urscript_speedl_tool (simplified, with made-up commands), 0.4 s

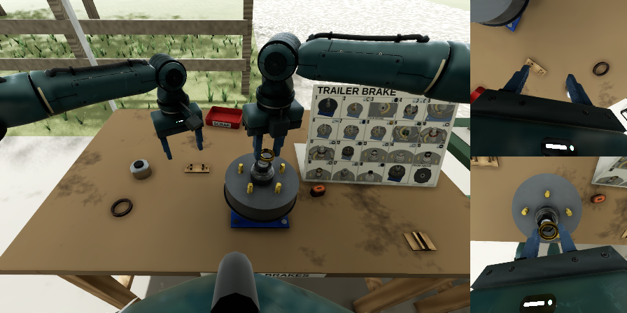R 73 328 353, 0 100 0, 97 0 26, 36. L -136 379 418, 0 100 0, -90 0 -43, 74. Base. Head 0 44. Camera 1338, 0 70 72, 100 0 0

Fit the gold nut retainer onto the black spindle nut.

right: speedl(in_tool([0.001, -0.007, 0.001, 0.00, 0.00, 0.02]), a=5)
right: rq_move(197)
left: speedl(in_tool([-0.091, 0.092, 0.049, 0.00, 0.01, -0.71]), a=5)
left: rq_move(84)
set_base([0.000, 0.000, 0.000])
set_head([0.00, 0.00])
